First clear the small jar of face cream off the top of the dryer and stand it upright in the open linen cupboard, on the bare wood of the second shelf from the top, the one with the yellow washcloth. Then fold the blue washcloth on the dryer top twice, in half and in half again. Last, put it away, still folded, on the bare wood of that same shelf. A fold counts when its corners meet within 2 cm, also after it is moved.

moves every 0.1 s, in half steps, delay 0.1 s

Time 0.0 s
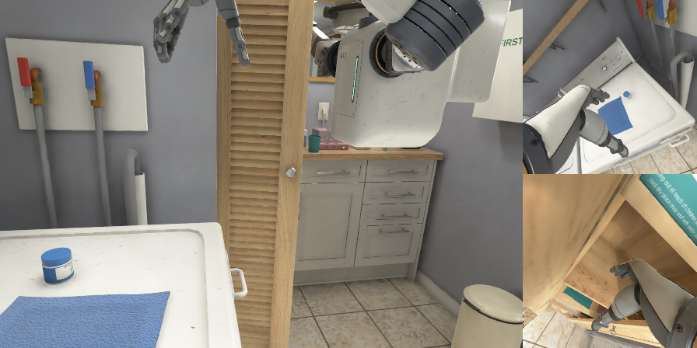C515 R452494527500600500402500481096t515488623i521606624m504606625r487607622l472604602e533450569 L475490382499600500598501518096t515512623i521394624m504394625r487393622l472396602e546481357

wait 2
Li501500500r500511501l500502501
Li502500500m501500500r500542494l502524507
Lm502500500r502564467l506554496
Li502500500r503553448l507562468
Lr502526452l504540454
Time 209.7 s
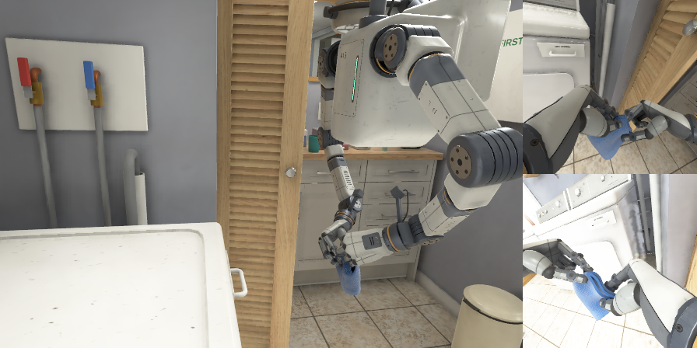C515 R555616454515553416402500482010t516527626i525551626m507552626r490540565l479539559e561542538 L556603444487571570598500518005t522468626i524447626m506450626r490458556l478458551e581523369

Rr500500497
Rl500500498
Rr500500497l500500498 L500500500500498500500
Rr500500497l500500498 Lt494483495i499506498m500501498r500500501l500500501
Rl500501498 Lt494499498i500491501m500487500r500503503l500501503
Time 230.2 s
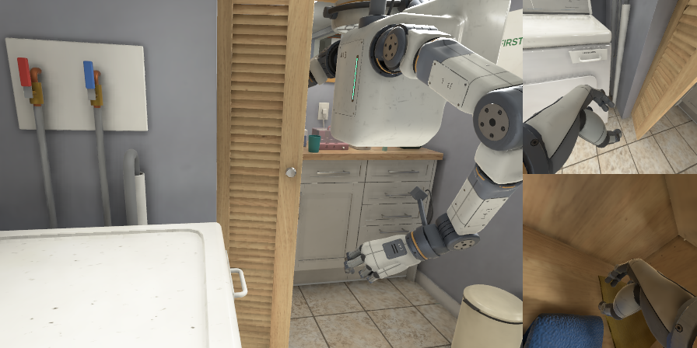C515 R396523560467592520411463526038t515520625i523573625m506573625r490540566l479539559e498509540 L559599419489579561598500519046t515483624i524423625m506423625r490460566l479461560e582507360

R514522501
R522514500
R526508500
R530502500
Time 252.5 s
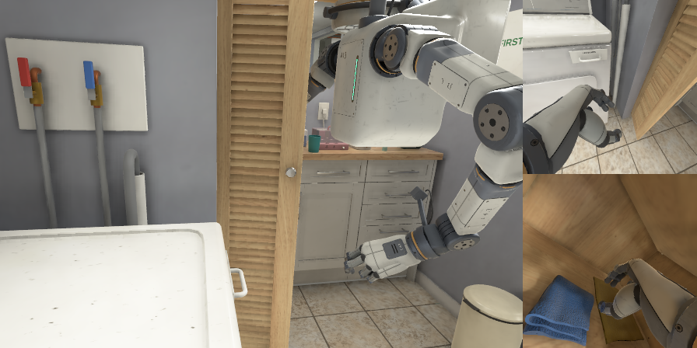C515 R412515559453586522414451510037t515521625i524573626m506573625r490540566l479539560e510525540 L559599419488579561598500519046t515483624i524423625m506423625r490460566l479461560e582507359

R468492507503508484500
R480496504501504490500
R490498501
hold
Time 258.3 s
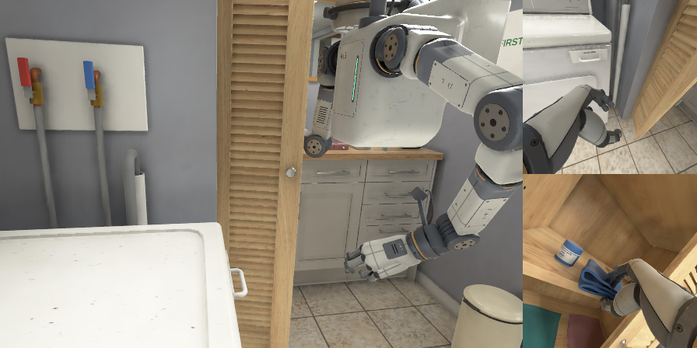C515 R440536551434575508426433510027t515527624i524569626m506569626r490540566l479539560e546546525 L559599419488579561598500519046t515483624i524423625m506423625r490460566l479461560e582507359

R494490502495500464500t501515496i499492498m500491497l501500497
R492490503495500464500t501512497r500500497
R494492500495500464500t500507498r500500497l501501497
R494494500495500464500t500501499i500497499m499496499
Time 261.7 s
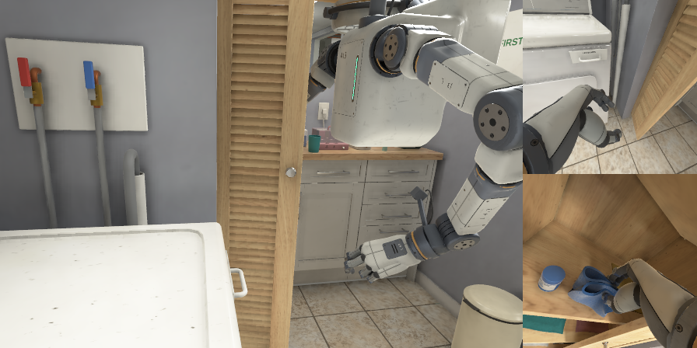C515 R432516552467594502406467508008t516538623i524561625m506561626r490543556l478542551e514528540 L559599419489579561598500519046t515483624i524423625m506423625r490460566l479461560e582507360

R466460499503496534500
R470464500503494532500t500511497
R478472500502496524500
R486484499501498516500
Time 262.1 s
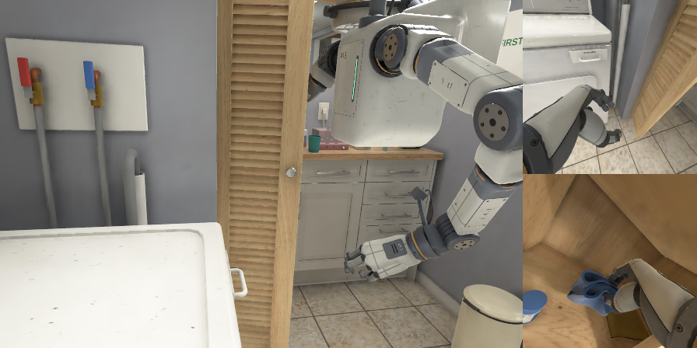C515 R424506552444583502417444504008t516538623i524561626m506561626r490543556l478542551e514529537 L559599419489579561598500519046t515483624i524423625m506423625r490460566l479461560e582507360

R492492499i498492497m499491496
R498498500
R500500500500500502500
Rt501511496
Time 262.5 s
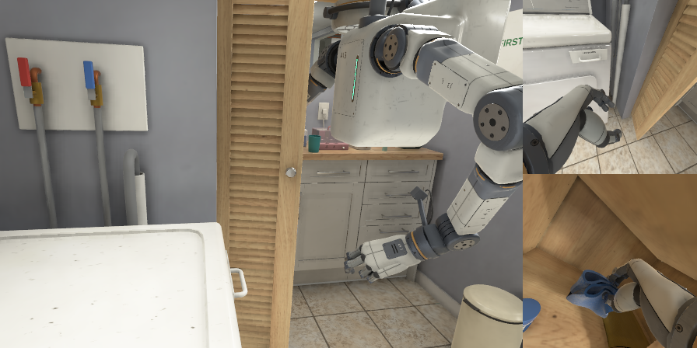C515 R423505552441581503419441503007t516539623i523561625m506561626r490543556l478542551e514530537 L559599419489579561598500519046t515483624i524423625m506423625r490460566l479461560e582507360

hold
hold
hold
hold
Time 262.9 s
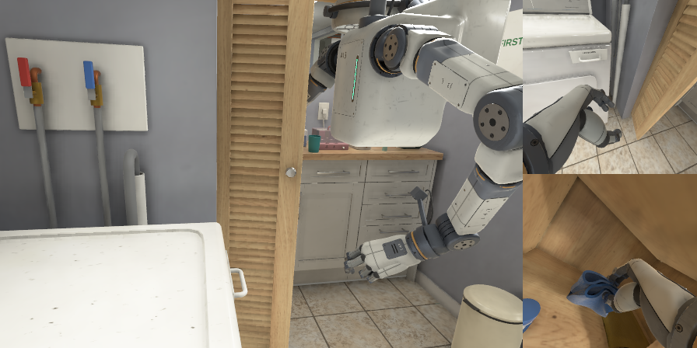C515 R423505552441581503419441503007t516539623i523561625m506561626r490543556l478542551e514530537 L559599419489579561598500519046t515483624i524423625m506423625r490460566l479461560e582507360

hold
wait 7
Re512494527
R500498502e526488552
Re531484560
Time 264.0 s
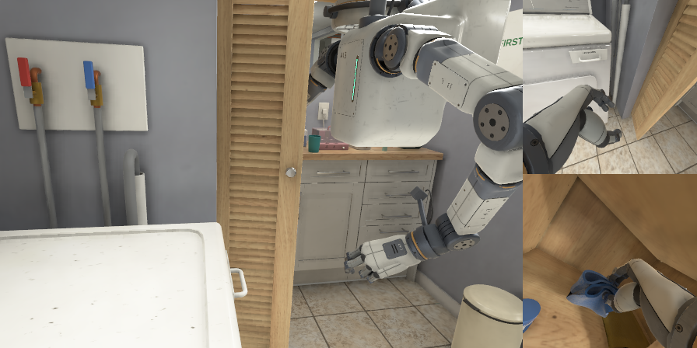C515 R422505552441581503419441503007t516539623i523561625m506561626r490543556l478542551e517529542 L559599419489579561598500519046t515483624i524423625m506423625r490460566l479461560e582507360

Re529480556
Re528476554
R500500500e528470552
Re521476536
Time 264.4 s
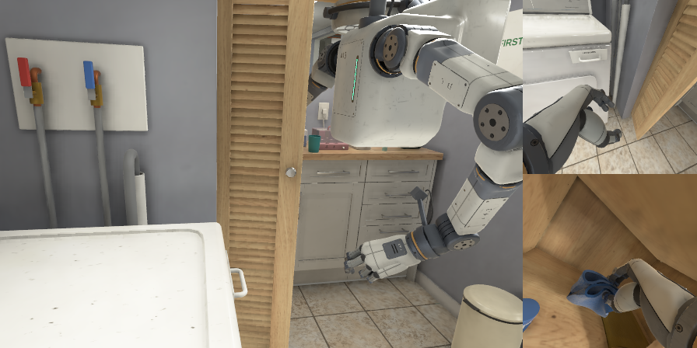C515 R423505552441581502419441503007t516539623i523561625m506561626r490543556l478542551e521525552 L559599419489579561598500519046t515483624i524423625m506423625r490460566l479461560e582507359

hold
hold
hold
hold
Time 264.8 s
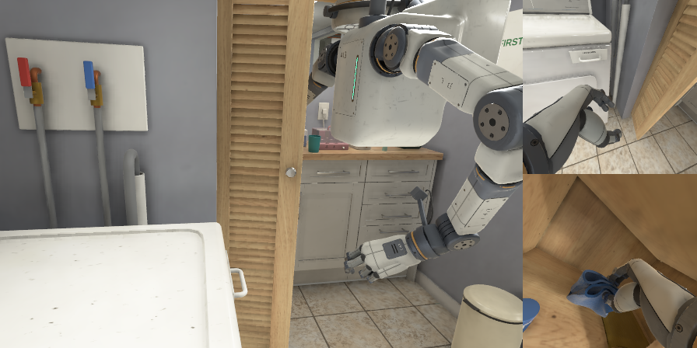C515 R423505552441581502419441503007t516539623i523561625m506561626r490543556l478542551e524522556 L559599419489579561598500519046t515483624i524423625m506423625r490460566l479461560e582507360

R496500500500500504500
R488502499501500510500
R478506496501500518500
R467508495502498524500
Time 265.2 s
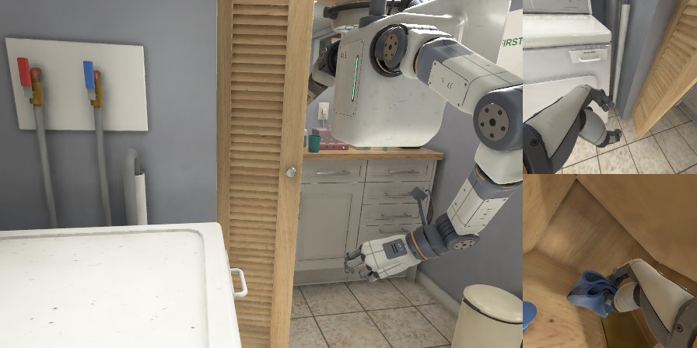C515 R421505552437578502422437503007t516539623i523561625m506561626r490543556l478542551e524523555 L559599419489579561598500519046t515483624i524423625m506423625r490460566l479461560e582507360

R459508493500496530500
R455508492501496534500
R451512492501496536500
R451516492501496534500
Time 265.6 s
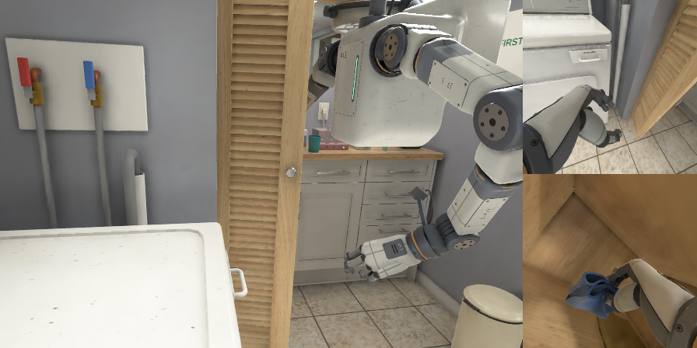C515 R411506550421562501438421501007t516539623i523561625m506561626r490543556l478542551e524527550 L559599419489579561598500519046t515483624i524423625m506423625r490460566l479461560e582507360

R451522492500496530500
R453528494500496528500
R464536501500496522500
R478542504499496516500
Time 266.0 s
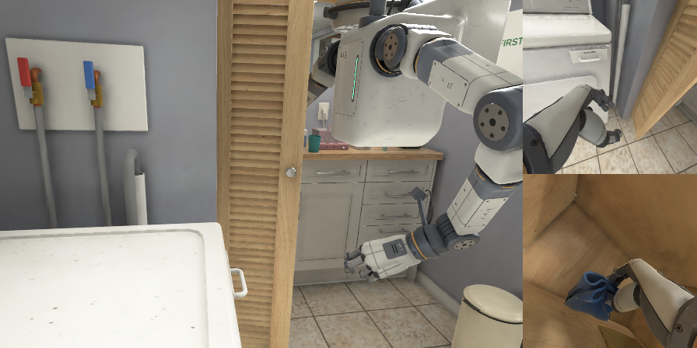C515 R400511549410544499456410499007t516539623i523561625m506561626r490543556l478542551e520526550 L559599419489579561598500519046t515483624i524423625m506423625r490460566l479461560e582507360

R498542502499498510500
R512540501500500506500
R524540500500500504500
R530536502
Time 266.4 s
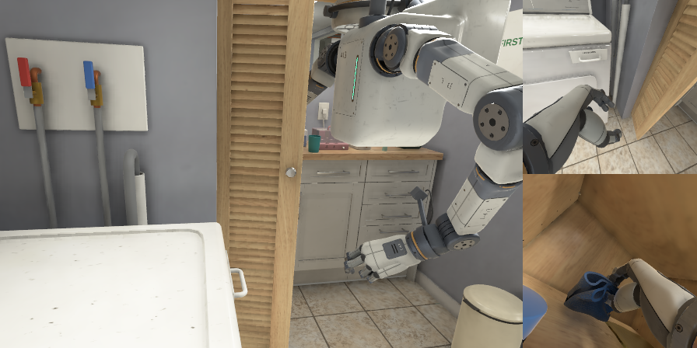C515 R401521549407538498462407499007t516539623i523561625m506561626r490543556l478542551e521523553 L559599419489579561598500519046t515483624i524423625m506423625r490460566l479461560e582507360

R534530501500500502500
R534526503500500502500
R534522503500500504500
R535518505
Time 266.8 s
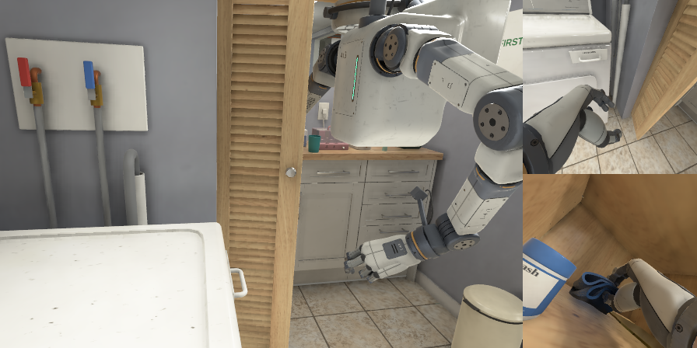C515 R408527550407536498464407499007t516539623i523561625m506561626r490543556l478542551e528527554 L559599419489579561598500519046t515483624i524423625m506423625r490460566l479461560e582507360

R533514505498500504500
R533510505
R531508508500500504500
R529506508
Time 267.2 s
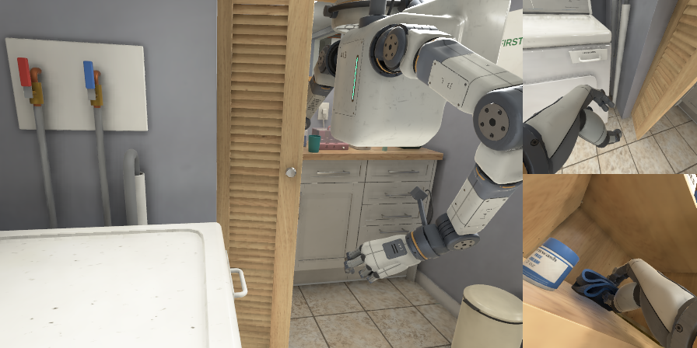C515 R415530551406534498466406499007t516539623i523561625m506561626r490543556l478542551e533528555 L559599419489579561598500519046t515483624i524423625m506423625r490460566l479461560e582507360

R525504506
R521504506
R516504505500500502500
R510504503
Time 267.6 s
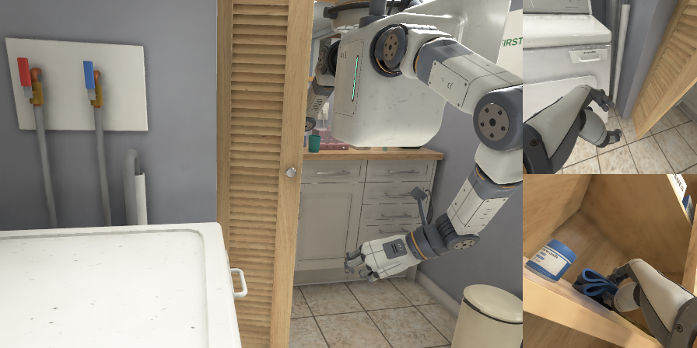C515 R420531552406533498467406499007t516539623i523561625m506561626r490543556l478542551e538528557 L559599419489579561598500519046t515483624i524423625m506423625r490460566l479461560e582507360

hold
hold
hold
R500500500500500498500t501507497i499493498m500492496r500500501
R500500502500500496500t500497500i500500499m500500498r500498503l500500502
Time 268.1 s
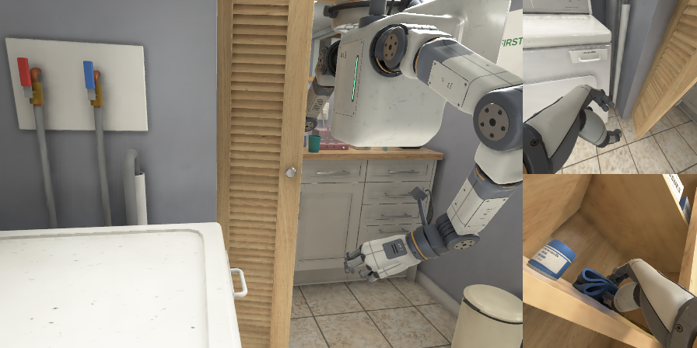C515 R420531553406533498467405499007t516539623i523561625m506561626r490543556l478542551e539528557 L559599419489579561598500519046t515483624i524423625m506423625r490460566l479461560e582507360

R500500504500500494500t499486501i500508500m500508499r500498506l501497505
R500500504500500494500t499483501i500511500m500511499l501498505
R500498502500500494500t499484501i500511500m501511500l500499503
R500496500500500494500t500491501i500505500m500505500r500500502l500500502
